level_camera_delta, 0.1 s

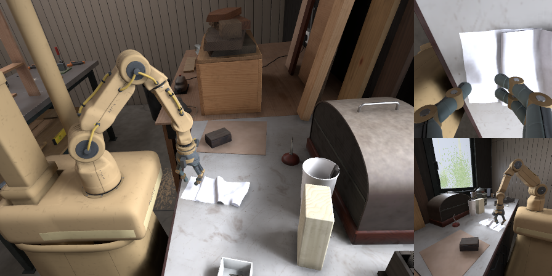R -111 601 678, 0 100 0, 96 0 -29, 26, tips 0 -20 122, 10 19 123, -10 20 124. Camera 644, -5 54 84, 100 9 0

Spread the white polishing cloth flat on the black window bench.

R500500500500501500501t500500500i500500500m500500500
